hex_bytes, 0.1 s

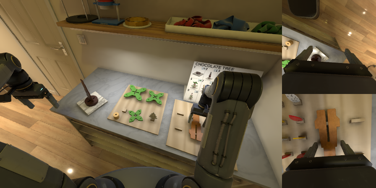R 355 626 360, -10 95 -29, -94 0 35, 78. L -472 418 334, 0 100 0, -100 0 -3, 110. Base. Camera 1521, 0 71 70, 100 0 0

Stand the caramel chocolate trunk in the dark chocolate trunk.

8038048208008008004A4800800800800800800000800800800
